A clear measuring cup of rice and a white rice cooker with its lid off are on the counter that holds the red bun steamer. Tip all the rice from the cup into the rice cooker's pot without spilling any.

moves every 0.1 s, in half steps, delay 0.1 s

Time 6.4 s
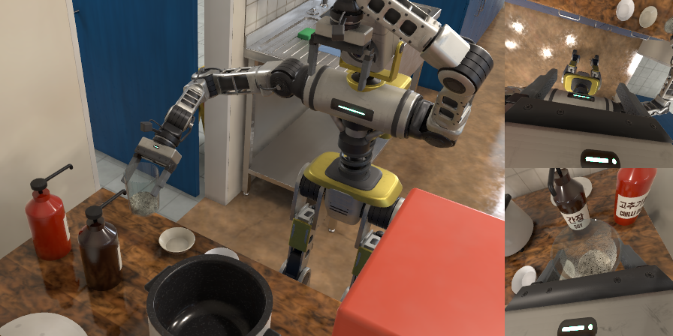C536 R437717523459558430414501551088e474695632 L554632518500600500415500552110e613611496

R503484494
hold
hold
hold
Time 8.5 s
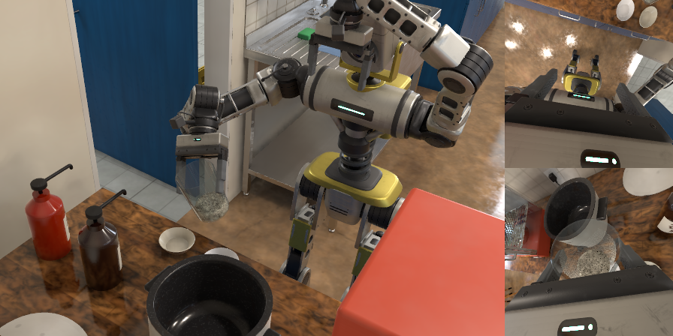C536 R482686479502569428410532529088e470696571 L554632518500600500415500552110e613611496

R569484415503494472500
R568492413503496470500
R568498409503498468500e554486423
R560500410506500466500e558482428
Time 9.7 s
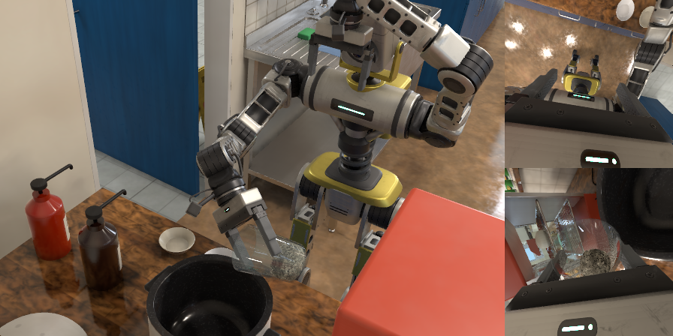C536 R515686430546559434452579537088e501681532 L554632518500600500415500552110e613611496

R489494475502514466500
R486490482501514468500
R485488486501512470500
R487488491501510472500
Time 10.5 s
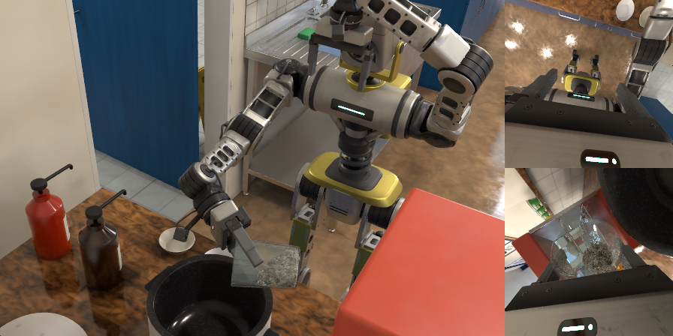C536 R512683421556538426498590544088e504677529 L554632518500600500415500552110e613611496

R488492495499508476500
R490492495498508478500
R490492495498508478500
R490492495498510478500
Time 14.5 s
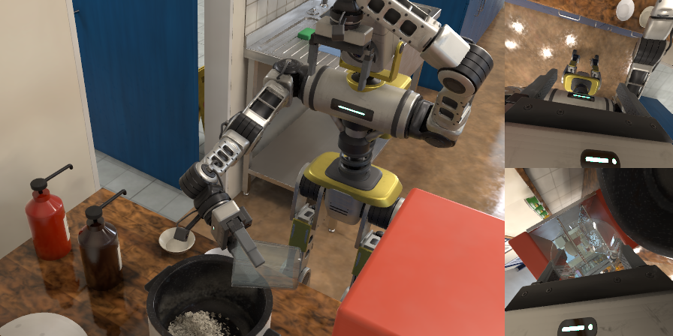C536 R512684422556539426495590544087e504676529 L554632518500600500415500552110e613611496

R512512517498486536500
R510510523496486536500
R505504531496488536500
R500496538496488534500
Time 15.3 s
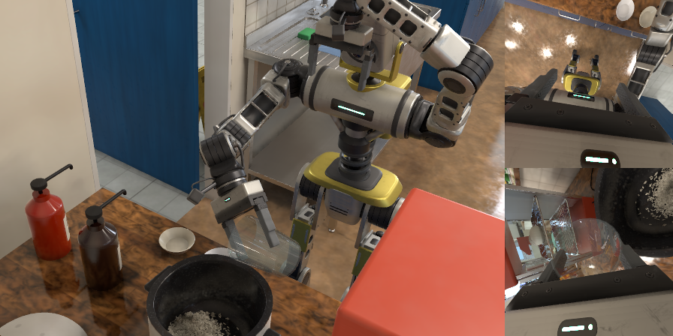C536 R512684437539563433439572532087e496685535 L554632518500600500415500552110e613611496

R455490586494494536500
R442496592494496538500e443526562
R434500595494498534500
R432502595495500532500
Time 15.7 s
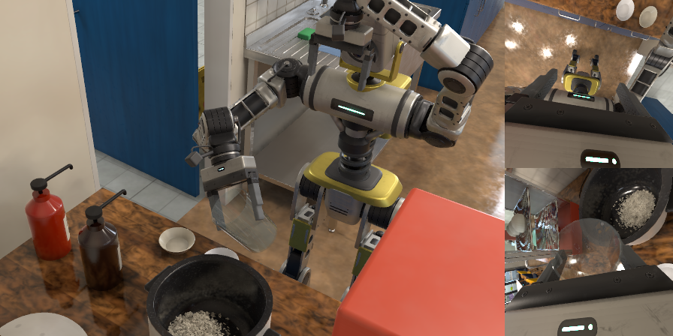C536 R502683455523568430421555527087e484691546 L554632518500600500415500552110e613611496

R430504591497504530500
R428506587497506528500e457516580
R427510585497506526500e463518585
R422516586497508524500e466514595
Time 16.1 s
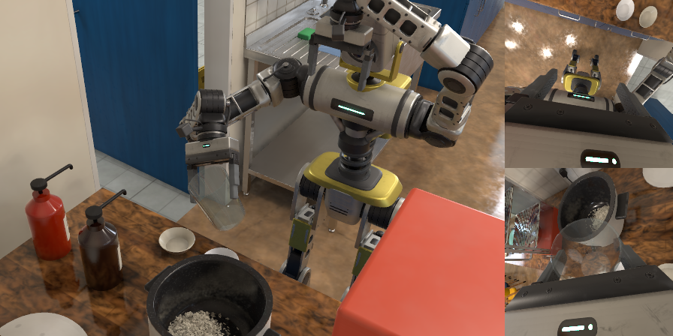C536 R487684474506569428411537528087e473694563 L554632518500600500415500552110e613611496

R419520584498510522500e471512602
R419524584498512522500e479510604
R421530582498512520500e486508609
R419532580498514518500
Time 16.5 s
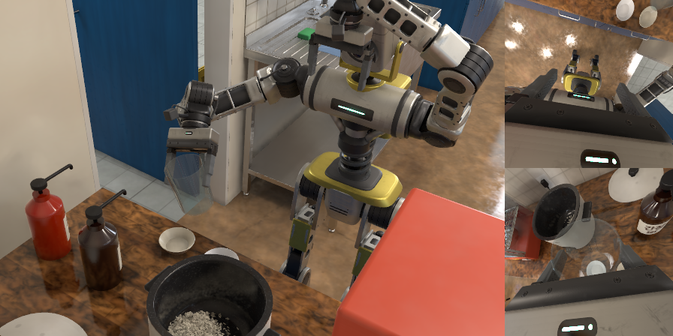C536 R470689492489567426409522534087e467697584 L554632518500600500415500552110e613611496

R420536576498514518500
R420540570498514518500
R423548566498514518500
R425554564498514516500e517468600
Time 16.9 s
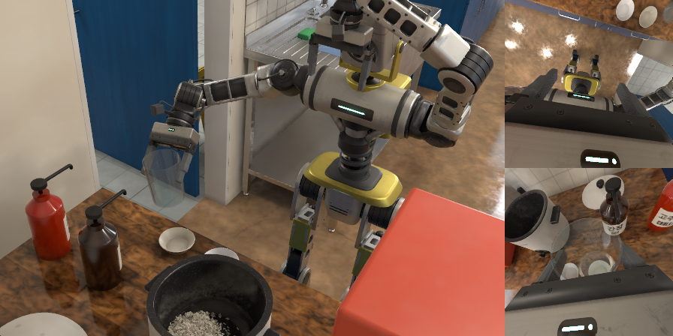C536 R455696506475564427410512541087e466696609 L554632518500600500415500552110e613611496

R438556556499512514500e517454588
R451556547501510510500e513448568
R460562540501508510500e513464548
R465580530499506508500e518508534
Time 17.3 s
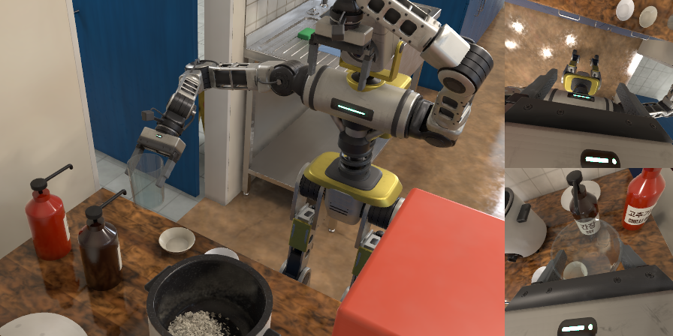C536 R440709519462559429413503550087e469687628 L554632518500600500415500552110e613611496

R471594523499504506500e520540516
R485590512e521556506
R498578504
R502558498
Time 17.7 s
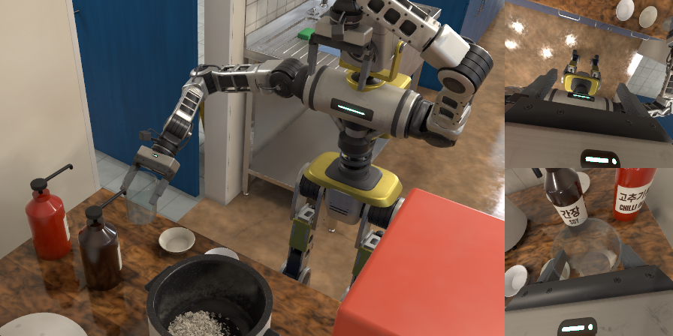C536 R436727523458557430414500551087e473692632 L554632518500600500415500552110e613611496

R502542498
R502530500
R502520502
R500510502
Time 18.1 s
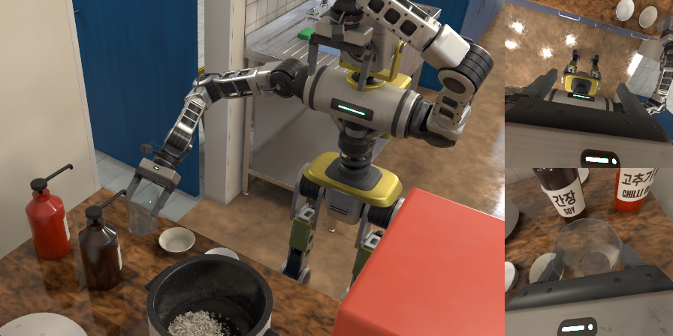C536 R436736523458557430414500552087e476699631 L554632518500600500415500552110e613611496

hold
hold
R500500500500500500500
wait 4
R500500500500500500523
hold
hold
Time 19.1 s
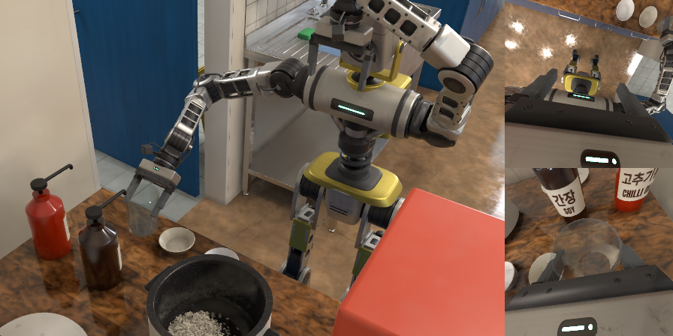C536 R436736523458557430414500552087e476700631 L554632518500600500415500552110e613611496

hold
hold
hold
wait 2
R501500506
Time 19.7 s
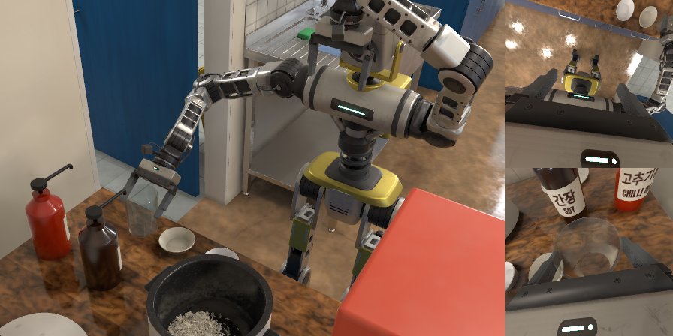C536 R436736523458557430414500552110e476700631 L554632518500600500415500552110e613611496

R508496515
R517486526
R524470539
R529456547e523472549
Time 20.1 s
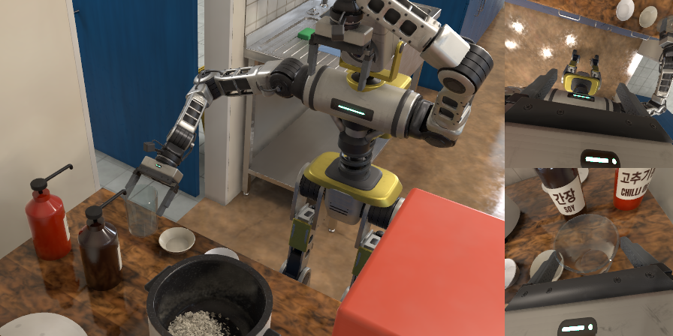C536 R438735526458557430414500552110e477697635 L554632518500600500415500552110e613611496

R533446552e541496553
R532440554
R531434550
R526434543
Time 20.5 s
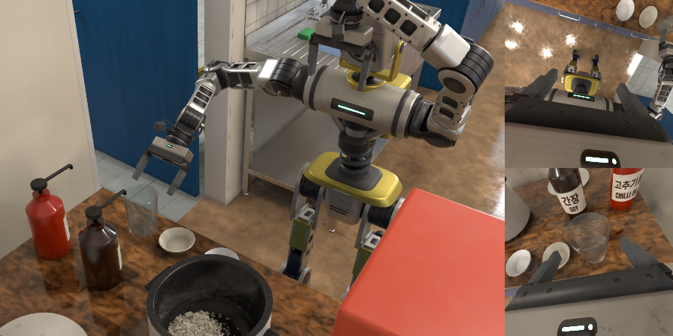C536 R444724536458557430414500551110e484694645 L554632518500600500415500552110e613611496

R520440538
R517452530
R512466521
R505480511
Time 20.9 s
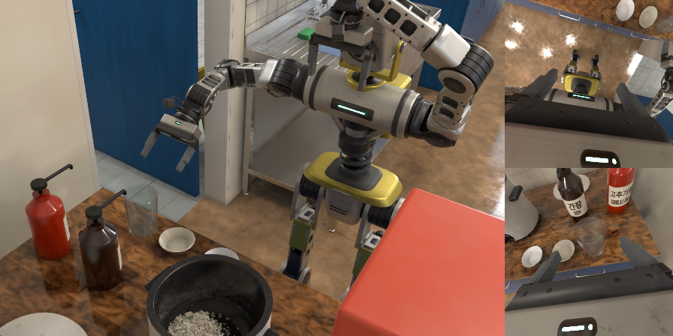C536 R449711545458557430414500551110e491696651 L554632518500600500415500552110e613611496

R502492504
hold
hold
hold
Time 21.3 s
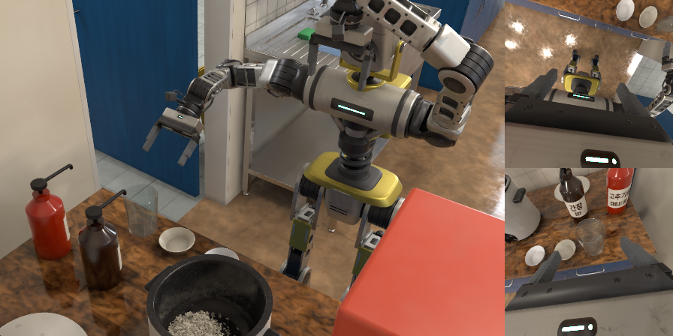C536 R450708546458557430414500552110e492697652 L554632518500600500415500552110e613611496

hold
hold
hold
hold
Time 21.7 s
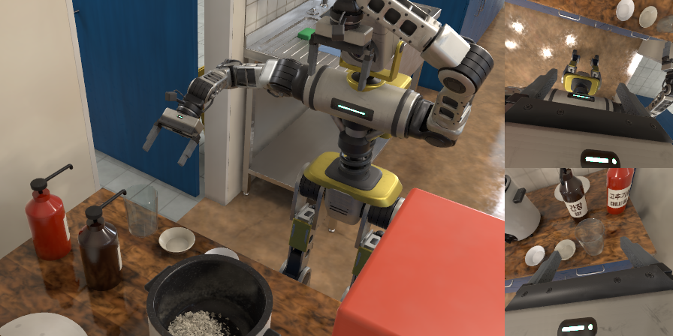C536 R450708546458557430414500552110e492697652 L554632518500600500415500552110e613611496

hold
hold
hold
hold
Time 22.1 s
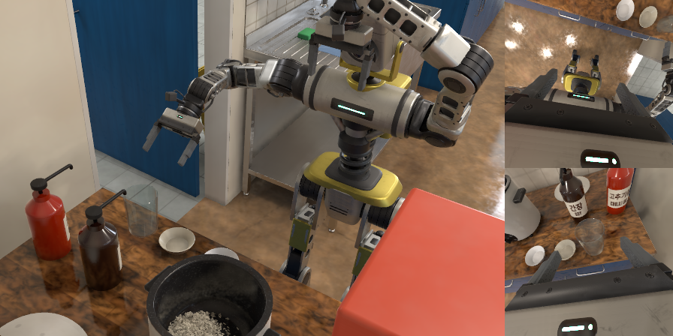C536 R450708546458557430414500552110e492697652 L554632518500600500415500552110e613611496

done
